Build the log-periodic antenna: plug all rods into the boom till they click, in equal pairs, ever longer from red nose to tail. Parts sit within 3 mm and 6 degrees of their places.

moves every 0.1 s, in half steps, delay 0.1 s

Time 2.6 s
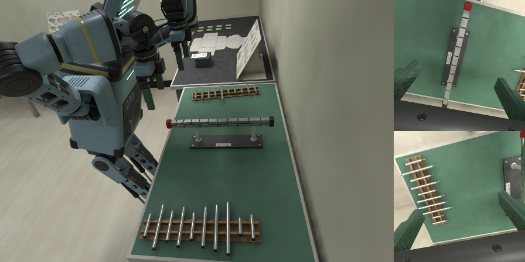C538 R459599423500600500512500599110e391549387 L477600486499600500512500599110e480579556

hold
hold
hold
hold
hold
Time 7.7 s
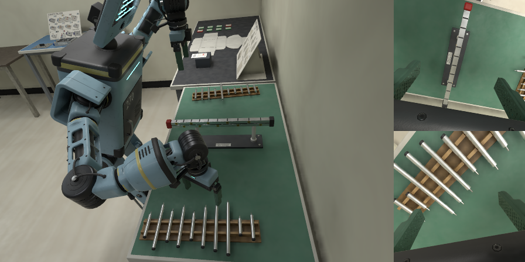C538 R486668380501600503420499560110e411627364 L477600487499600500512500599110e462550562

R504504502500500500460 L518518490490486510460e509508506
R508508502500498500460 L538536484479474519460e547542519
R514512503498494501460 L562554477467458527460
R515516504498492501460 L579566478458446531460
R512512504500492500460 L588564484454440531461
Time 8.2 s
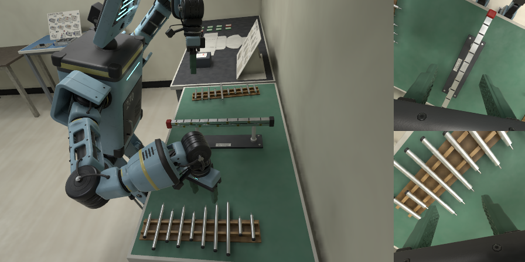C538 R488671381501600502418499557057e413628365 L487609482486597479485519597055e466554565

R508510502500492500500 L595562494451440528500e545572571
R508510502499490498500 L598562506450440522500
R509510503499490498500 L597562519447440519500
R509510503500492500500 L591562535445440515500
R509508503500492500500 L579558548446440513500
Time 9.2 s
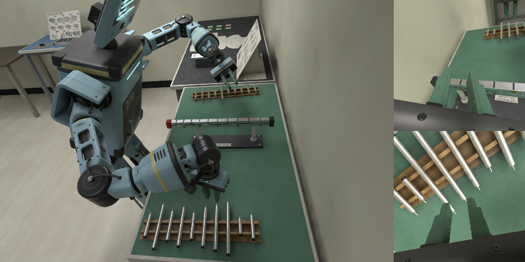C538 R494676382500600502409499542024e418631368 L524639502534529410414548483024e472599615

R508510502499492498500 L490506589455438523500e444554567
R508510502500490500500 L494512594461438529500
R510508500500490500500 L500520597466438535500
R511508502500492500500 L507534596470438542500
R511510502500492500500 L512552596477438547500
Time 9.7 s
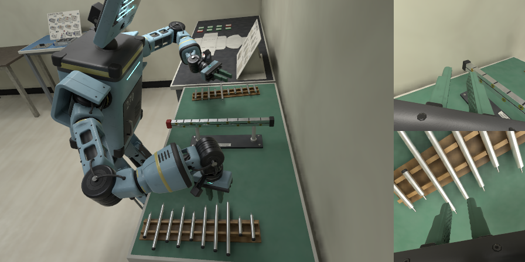C538 R496679383501600501406500534024e420633369 L523643528577515438436509424024e458612632

R511510502498492501500 L515564596480440550500
R511508502498490501500 L514572595482440551500
R509508503499490498500 L508578591483440553500e501490502
R508508502499492498500 L503578587484442554500
R510508500500492500500 L500576582481442554500
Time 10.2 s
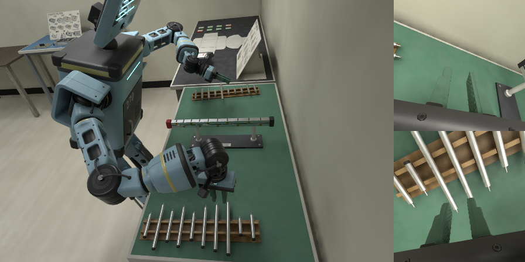C538 R499681383501600501403500526024e423634371 L525662555585549481493474404024e454612635

R511510502500492500500 L497574577480440552500
R512508504500490500500 L491566569480438550500
R511508502500490500500 L484560559480438550500
R511508502500492500500 L479552548478438549500
R511508502499492498500 L475544538475438546500
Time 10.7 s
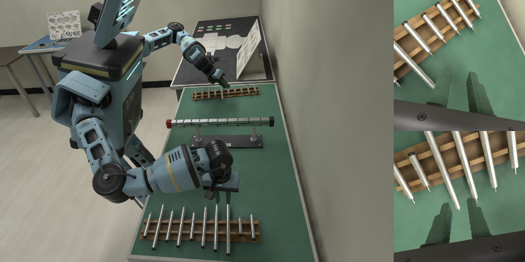C538 R502684384500600501402500518024e426635373 L521680574554583510560470426024e455612634

R512506504499492498500 L477534527476438543500
R512506504498492501500 L480524516475436541500e515498487
R517508503498492501500 L482514505472436541500e515496487
R518506505500492500500 L487506495473442535500
R514504503 L490502492481458525500
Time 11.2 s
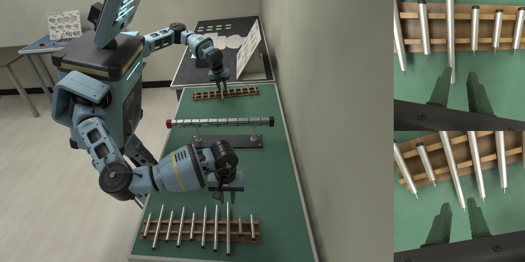C538 R506686385500600500400500510024e429636375 L516687579511599507598491481024e459613631

R509502503 L494498495488474515500
L498498497495488506500
R502500499
hold
hold
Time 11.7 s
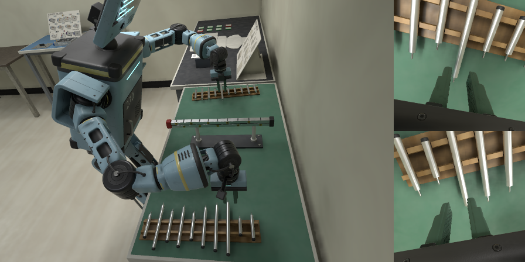C538 R508686385500600500400500509024e431636376 L514687578500600500600500499024e460614630

L498520504500502500500
L497538507
L497548507
L499546503
L500538500
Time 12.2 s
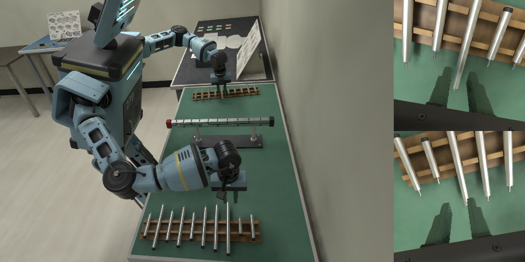C538 R508686385500600500400500509024e431636376 L514696579500600500600500498024e460616630

L500526500
L500512500500500500500
hold
L500500500
L500500500500500500476
hold
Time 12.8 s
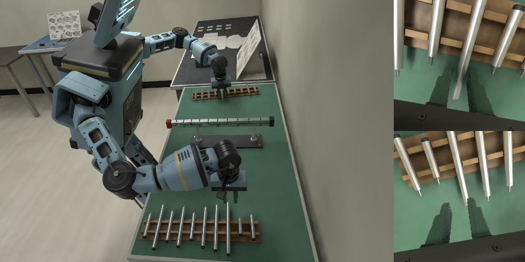C538 R508686385500600500400500509024e431636376 L514700579500600500600500498024e461619629

hold
hold
hold
hold
L500480500
L502460496e499478503
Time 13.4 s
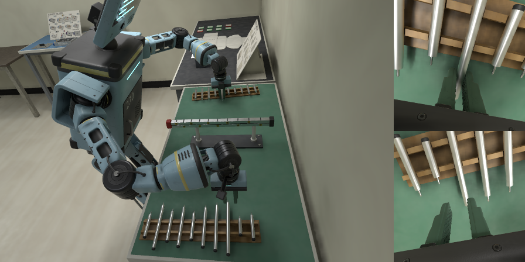C538 R508686385500600500400500509024e431636376 L514700579500600500600500498010e461619629

L510444472
L517438443501502497500
L523442424500504493500
L528450416499504488500
L528456413499502488500
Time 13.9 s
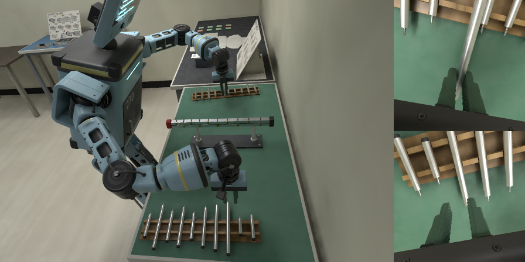C538 R508686385500600500400500509024e431636376 L518685566504600500600496496010e465614624

L530458412498502487500e542480445
L530460409498504487500
L530462409500504486500
L529464410500504486500
L530464409498504487500
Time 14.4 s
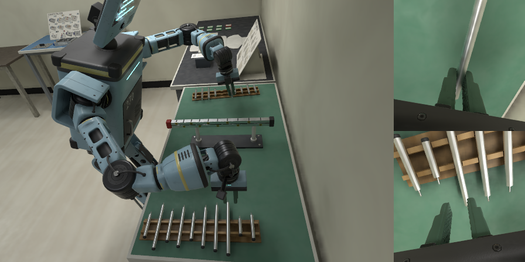C538 R508686385500600500400500509024e431636376 L527674541517599499598483493010e477609609

L529468408499504488500e532484425
L531470407498504487500e528482420
L531470407498504487500
L531472407498504487500
L530480405499502488500
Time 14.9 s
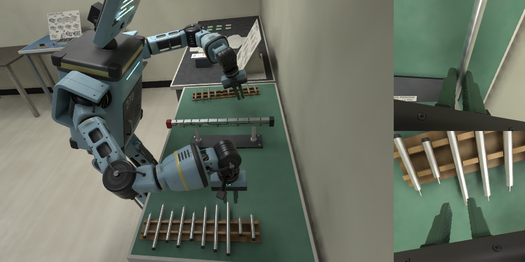C538 R508686385500600500400500509024e431636376 L535665515528596497595472490010e485606588

L529484408498502489500
L522490429
L515496454
L507498478
hold
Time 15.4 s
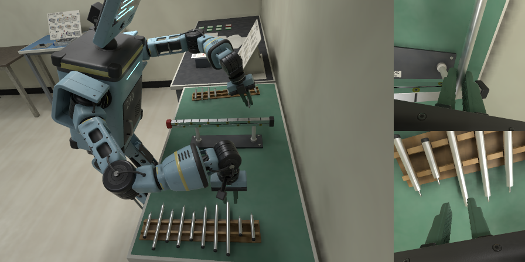C538 R508686385500600500400500509024e431636376 L541662496533594496594466489010e487606567

hold
hold
R491510497 L519512499e499500488
R481524493 L537522497
R486538493 L544526494502500499500
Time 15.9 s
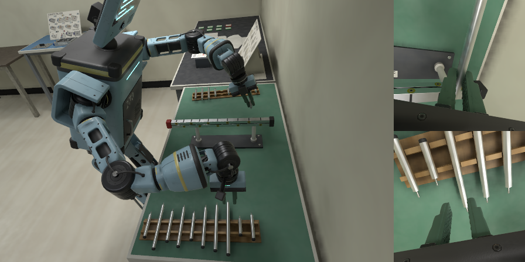C538 R506688385500600500400500509024e431636376 L544664496533594496594466489010e487606566

R496544498 L543526495
R500544500 L530522499
R501536502 L519516499
R498526501 L509516499
R498518501500500500476 L503520498
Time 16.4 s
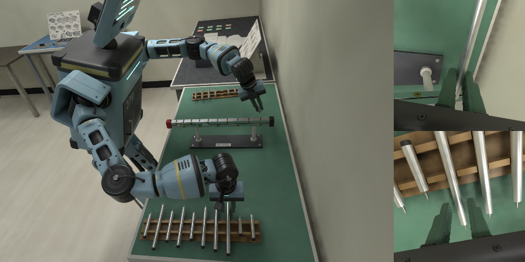C538 R505699385500600500400500509024e429640376 L553670495534594496593466489010e487610558

L501520497
R502502499 L499518496
L500514493
R500500500 L499506491
L498500489
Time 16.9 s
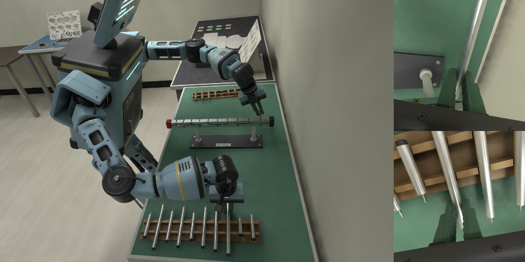C538 R505700384500600500400500509010e429641377 L553675494534594496593466489010e486613556

L498500487
L497500485
L497500485
L499498484
L497500485
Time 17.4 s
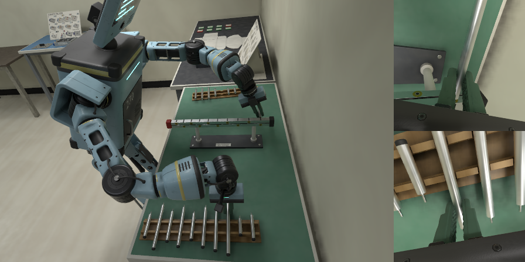C538 R505700384500600500400500509010e429641377 L552675490534594496593466489010e486614552

L499500491
hold
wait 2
L500498500
L499498503
L501498504
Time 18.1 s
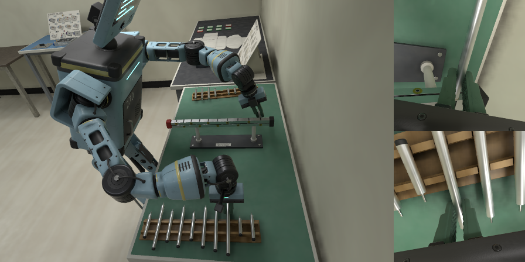C538 R505700385500600500400500509010e429641377 L552675489534594496593466489010e485614551

hold
hold
L499498503500500500514
hold
hold
hold
